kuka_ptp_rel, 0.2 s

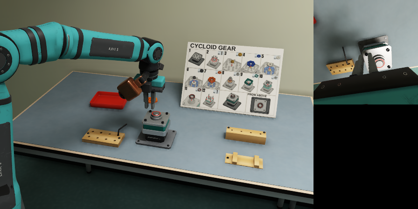R joints 35 5 104 0 71 151, 579 -360 126, 0 0 -100, -11 -99 0, 14. Camera -499 -557 749, 86 14 -49, 15 -99 -1

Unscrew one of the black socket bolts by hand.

PTP_REL {A1 0.03, A2 0.14, A3 0.24, A4 -0.02, A5 -0.36, A6 8.04}
